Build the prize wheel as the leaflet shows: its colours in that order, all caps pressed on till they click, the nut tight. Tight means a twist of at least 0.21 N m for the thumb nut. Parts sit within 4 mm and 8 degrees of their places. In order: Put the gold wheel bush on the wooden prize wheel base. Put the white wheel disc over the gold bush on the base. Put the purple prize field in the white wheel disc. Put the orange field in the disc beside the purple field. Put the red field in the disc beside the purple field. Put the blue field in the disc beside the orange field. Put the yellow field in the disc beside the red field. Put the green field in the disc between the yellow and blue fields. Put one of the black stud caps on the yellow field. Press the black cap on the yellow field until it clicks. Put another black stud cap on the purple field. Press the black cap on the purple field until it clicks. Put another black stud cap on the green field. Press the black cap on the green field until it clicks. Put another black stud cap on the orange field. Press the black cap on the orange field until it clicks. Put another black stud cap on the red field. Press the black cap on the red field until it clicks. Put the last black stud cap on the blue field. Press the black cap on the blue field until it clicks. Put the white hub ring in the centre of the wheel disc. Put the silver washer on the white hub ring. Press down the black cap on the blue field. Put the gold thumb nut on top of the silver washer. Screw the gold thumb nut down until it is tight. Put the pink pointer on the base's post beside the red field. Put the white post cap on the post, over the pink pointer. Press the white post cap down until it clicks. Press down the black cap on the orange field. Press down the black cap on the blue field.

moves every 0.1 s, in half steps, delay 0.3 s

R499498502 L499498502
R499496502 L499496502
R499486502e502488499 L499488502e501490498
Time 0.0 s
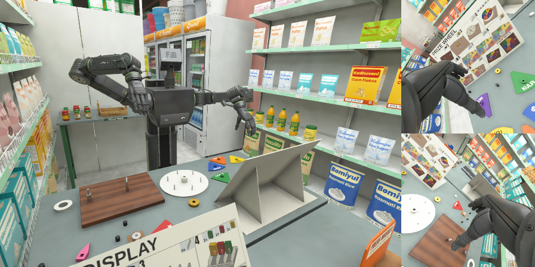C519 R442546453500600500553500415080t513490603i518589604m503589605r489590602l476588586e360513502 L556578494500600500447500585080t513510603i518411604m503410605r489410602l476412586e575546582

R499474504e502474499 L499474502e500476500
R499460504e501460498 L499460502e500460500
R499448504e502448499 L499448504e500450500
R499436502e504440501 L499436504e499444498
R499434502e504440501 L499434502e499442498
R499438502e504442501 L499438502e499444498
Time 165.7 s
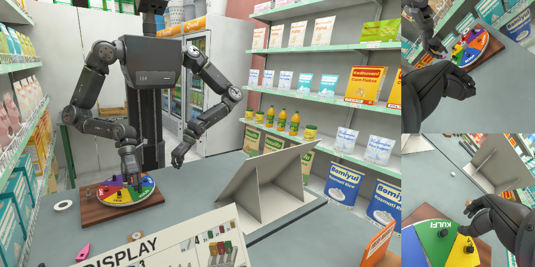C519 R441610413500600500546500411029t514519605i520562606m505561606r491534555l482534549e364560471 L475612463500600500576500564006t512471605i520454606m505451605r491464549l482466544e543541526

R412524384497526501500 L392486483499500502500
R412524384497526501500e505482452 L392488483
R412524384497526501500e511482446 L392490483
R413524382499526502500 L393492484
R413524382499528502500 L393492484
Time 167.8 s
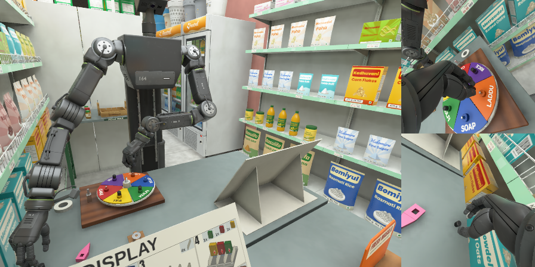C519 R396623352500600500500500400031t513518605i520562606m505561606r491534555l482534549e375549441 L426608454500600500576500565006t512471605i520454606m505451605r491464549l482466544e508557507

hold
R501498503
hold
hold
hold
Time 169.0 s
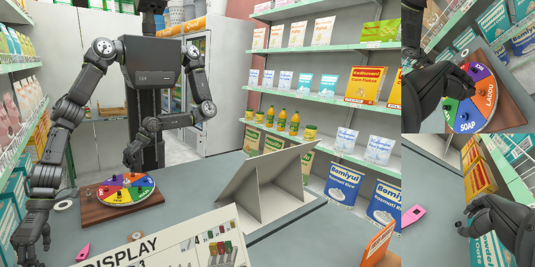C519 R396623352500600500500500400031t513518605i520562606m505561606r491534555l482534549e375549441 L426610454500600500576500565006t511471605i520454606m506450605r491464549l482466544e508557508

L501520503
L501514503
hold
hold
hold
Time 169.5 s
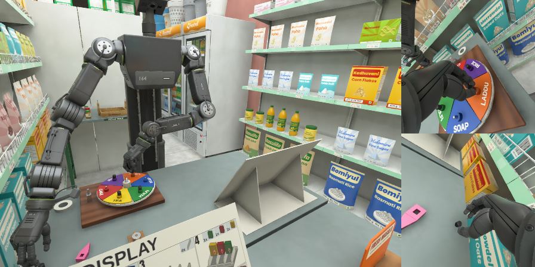C519 R396623352500600500500500400031t513518605i520562606m505561606r491534555l482534549e375549441 L426615455500600500576500565006t512471605i520454606m506450605r491464549l482466544e506559509

R500512500t499504500i500496500m500496500l501499501 L501502503t501493498i499504498m499503499
R498528496t499507500i500493500m500494500 L501504503t500498500i500501500m500501500
R498536496m500494500 L501500503t500501500i500499500m500499500
R498534499t500506499i500493499m500494499 L499494502t500501500i500499500m501498500
R501526503t500506499i500493499m500494499 L497486501t500502500i500498500m500498500
R501516503t500505500i500494500m500494500 L495480497t500502500i500497500m500497500
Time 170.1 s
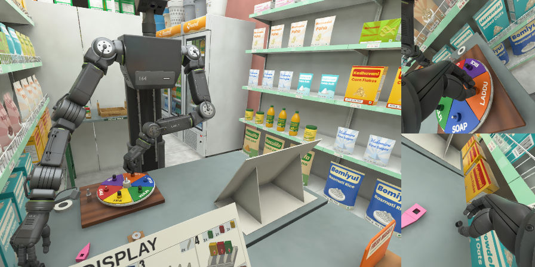C519 R396624351500600500501500400027t513519605i520560606m505559606r491534556l482533550e376549440 L426616455500600500576500565006t512471605i520454606m505450605r491464549l482466544e506559509

Ri500496500m500495500 L490480494t501505500i499493500m500495500r500500501l500500501
Rt500499500i500495500m500497500 L485484489t501510499i499487499m500490500
Rt500501500i500498500m500499500 L484492488t501508499i500489499m500492500r501503503
R500500504t501507498i499498499m500498499r500500499l500500499 L484496488t500505500r501502503l501502503
Rt501510497i499498499m500497498r500500497l500500498 L487500490m500499500r500500502
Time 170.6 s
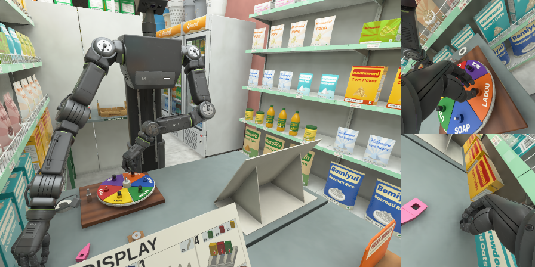C519 R396631351500600500500500400009t512528605i520549606m505549606r492534556l482533550e382548437 L425614454500600499576501564014t512475605i520449606m506446605r491464549l482466544e506558508

L491504495r500500502
Ri499496499m500496499l501500498 L494510499r500500502l500500501
Rt500507498i499496499r500500498l501500498 L498516503l500500502
R501492503t500505499i499497499m500496499r500500498 L500522504r500500502
R501484503r500500498l500500498 L501524505
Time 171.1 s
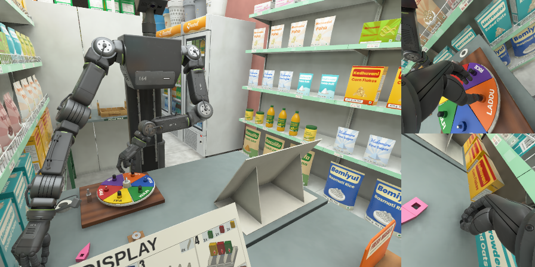C519 R396631351500600500500500400007t513529604i520548605m505549605r492534554l482533549e382548437 L422613451500600500576500565031t512483605i520439605m506439605r492466552l482467548e503558506

R501466503r500501498l500501499 L501522505
R501452505 L505522507r500500501
R503452523 L506522506t501500500
R506460541t501508498l500501499 L508522502500500500500t502500500
R512470555i500497499r500501499 L505520499
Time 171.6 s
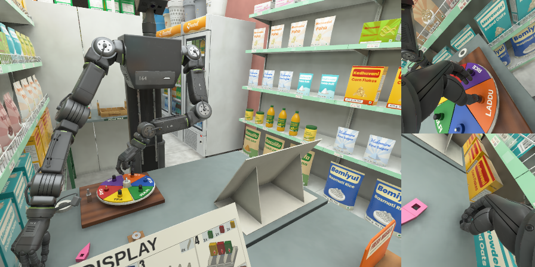C519 R396629351500600500500500400007t512528605i520548605m505548606r492534551l482533546e380549438 L421615451500600500576500564031t512483604i520438605m506439605r492466555l482468550e501558506

R512476563t501509497 L504520498t502501501
R513480565m500496498r500501499l500500499
R510482566t500508498i499496499 L505520503
R510482566r500500499 L503520506t501500502
R512484567e459502543 L501520505
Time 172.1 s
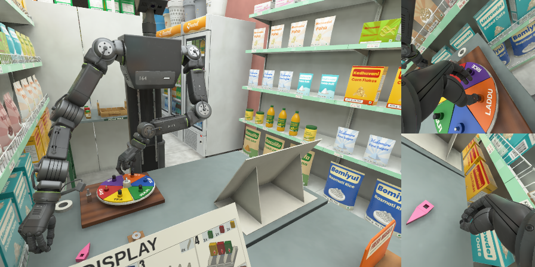C519 R398621359500600499500499400007t513529605i520548605m505549606r492535549l482534545e369552447 L421615451501600501576499564031t512482603i520438605m506439605r492466555l482468550e501558506

R512482567 L500520504
R512482567 L498520503
R510482566
R511484564 L504520505t503499501
R513484565 L507508504
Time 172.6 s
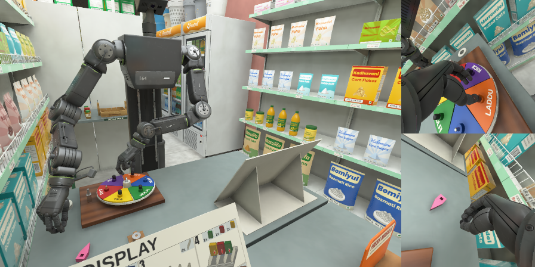C519 R400617372500600499500499400007t513529605i520548606m506549606r492535548l482534544e361553457 L421615451501600501576499564031t512483604i520438605m506439605r492466555l482468550e501558506

R513482565 L506496501t504498501
R512482567 L504480500t504499501
R512482567 L506466501498498503500t504500500
R512480567 L520460505499492502500
R513480570 L542464511499482502500t499500499
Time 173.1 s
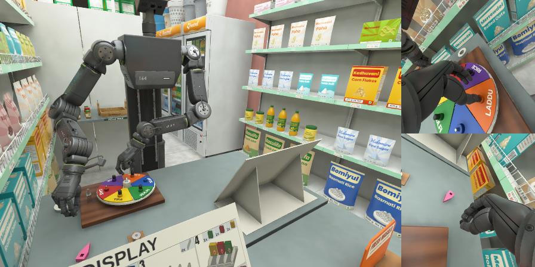C519 R402614385500600499500499400007t513529605i520548606m506549606r492535548l482534544e355553466 L421615451501600501576499564031t512482605i520438605m506439605r492466555l482468550e501558506

R511482569 L578480517499464502500
R514484568 L611496523500450500500t497501499e563512578
R512484567 L634506527498440499500e566510597
R514484568 L642510530498436499500e562506603
R511486569 L644512531498434499500e556500607
